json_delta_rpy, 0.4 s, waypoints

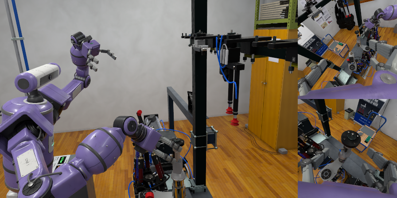R 597 -241 1226, 65 36 -67, 48 -88 0, 110. L 359 220 1554, 64 -54 -54, -72 -68 -17, 128. Camera 448 -1118 1718, 9 95 -29, 99 -12 -6

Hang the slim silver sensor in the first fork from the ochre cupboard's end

{"right": {"position": {"x": 32.6, "y": 16.6, "z": -64.7}, "rotation": {"roll": 13.2, "pitch": -23.1, "yaw": -2.3}, "grip": 0.74}, "left": {"position": {"x": -0.2, "y": -0.2, "z": 0.0}}}
